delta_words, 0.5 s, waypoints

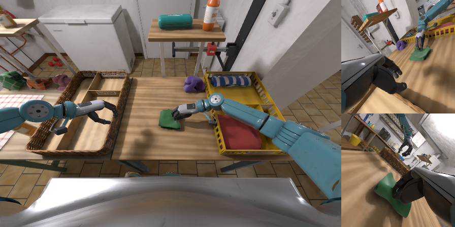R 36 545 319, -41 91 2, -91 -41 4, 2, tips 12 40 123, 22 56 125, 5 58 125. L -269 448 261, 31 95 -2, -59 18 -78, 26, tips 15 -27 124, 21 -67 125, 4 -67 126. Base. Head 0 57. Camera 582, 0 84 54, 100 0 0

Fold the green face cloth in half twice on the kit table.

R left 3 down 12 tipleft 1 open 1t503497500i499503500m499501500 L right 0 open 1t500500500i500500500
